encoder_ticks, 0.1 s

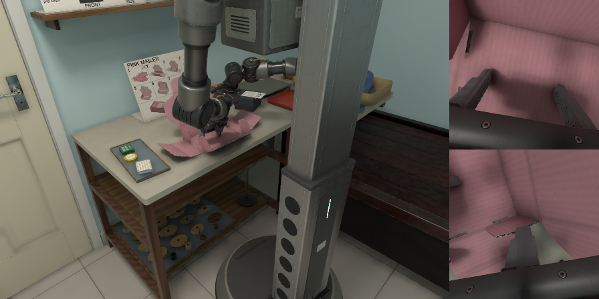R joints 18 11 -44 83 -19 -71 -31, 510 -101 88, 38 2 -93, 92 6 38, 0. L joints 14 4 -63 72 20 -64 48, 436 32 18, 42 2 -91, 6 -100 0, 90. Torso joints 946. Base. Camera -575 685 676, 69 -50 -52, -60 -80 -3
2257,2176,1549,2993,1832,1242,1697,0,2202,2089,1327,2868,2280,1323,2593,90,946,0,0,2048

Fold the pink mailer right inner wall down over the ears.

2251,2208,1471,3018,1899,1263,1715,0,2204,2083,1332,2846,2276,1334,2598,90,945,0,0,2048
